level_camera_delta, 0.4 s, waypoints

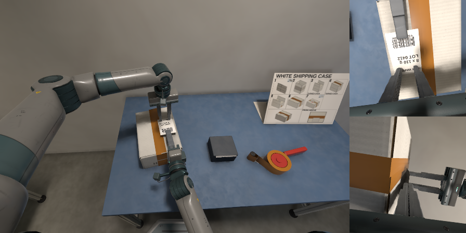R -30 619 412, -22 10 97, -2 -99 10, 0. L -51 616 505, 0 100 0, -97 0 -22, 32. Base. Head 0 50. Camera 1544, 0 77 64, 100 0 0

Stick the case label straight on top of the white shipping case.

R500500501500500500499 L500515500 B500500500
